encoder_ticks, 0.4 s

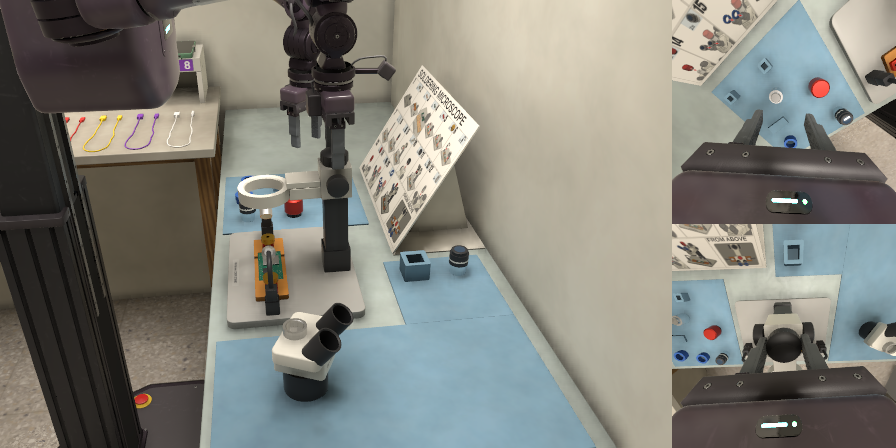R joints 99 13 -104 107 -77 4 0, 385 5 239, 1 -1 -100, 6 -100 1, 47. L joints 86 74 -110 119 -70 -12 -91, 359 316 153, 0 0 -100, -70 -71 0, 60. Torso joints 774. Base. Camera 269 -968 655, 10 86 -49, 99 -12 -1
3170,2194,865,3260,1177,2095,2046,47,3031,2887,799,3400,1251,1910,1011,60,774,0,0,2048

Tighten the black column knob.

3170,2193,866,3259,1176,2097,2045,40,3031,2887,799,3400,1250,1910,1011,60,774,0,0,2048
